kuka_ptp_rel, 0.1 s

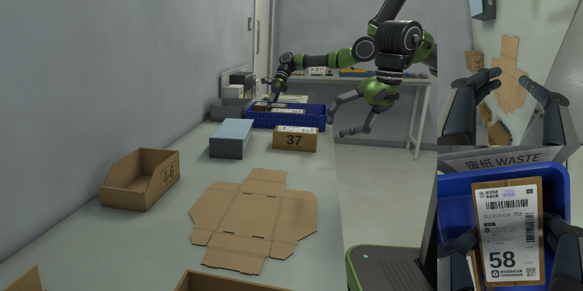R joints 25 17 69 44 -82 62, 605 -371 55, 33 -6 -94, -17 -98 0, 84, tips 0 -50 145, 12 51 146, -12 51 146. L joints 33 -11 119 3 -105 -39, 445 372 165, 70 -8 -71, -71 9 -70, 29, tips 0 23 145, 12 -23 147, -12 -23 146. Torso joints 757. Base. Camera 639 1218 374, 12 -94 -30, -99 -13 -1

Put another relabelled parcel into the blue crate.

R: PTP_REL {A1 0.01, A2 0.08, A3 -0.28, A4 0.02, A5 0.14, A6 -0.14}
R: GRIP(68.9)
L: GRIP(29.2)
